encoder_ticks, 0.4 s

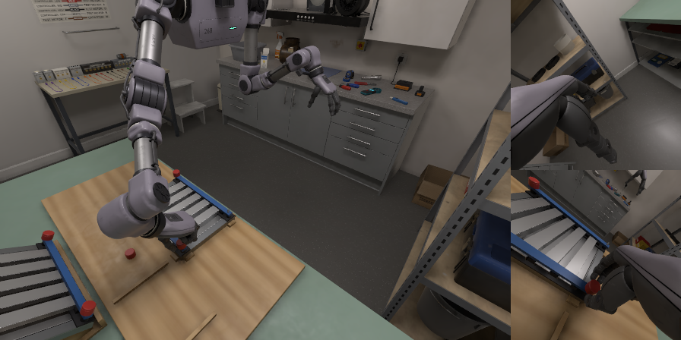R joints 38 35 33 59 -96 -121, 444 -514 72, 0 -1 -100, 0 100 -1, 29, tips 16 24 124, 22 69 126, 5 69 125, -11 40 66, -27 38 59. L joints -5 -4 131 -3 -89 -2, 411 260 214, 0 0 -100, -100 0 0, 96, tips 15 12 123, 26 -105 124, 5 -106 125, -16 -106 122, -40 -102 103. Torso joints 655. Base. Camera 870 -701 634, -53 61 -60, 75 66 2
2477,2441,2424,2720,953,673,29,16,24,124,22,69,126,5,69,125,-11,40,66,-27,38,59,1992,2007,3540,2018,1033,2021,96,15,12,123,26,-105,124,5,-106,125,-16,-106,122,-40,-102,103,655,0,0,2048

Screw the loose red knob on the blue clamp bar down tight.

2209,2525,2775,2923,1180,1124,17,15,32,124,22,64,126,5,64,125,-11,40,66,-27,38,60,1992,2006,3540,2017,1033,2020,96,15,12,123,26,-105,124,5,-106,125,-16,-106,122,-40,-102,103,655,0,0,2048
